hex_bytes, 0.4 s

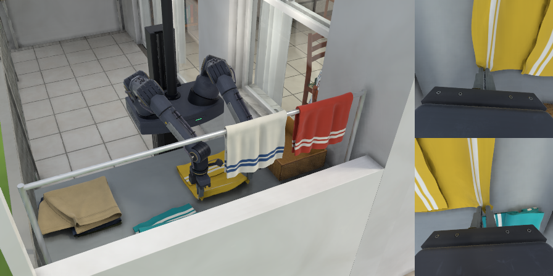R -35 1285 1308, 0 100 0, 43 0 -90, 8. L 182 1283 1412, 0 100 -1, -44 1 90, 3. Base. Camera 2143, 0 60 80, 100 0 0

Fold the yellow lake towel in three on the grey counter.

8016CA6847317F9803F2C80293F68B8C48037EAFC3800800800
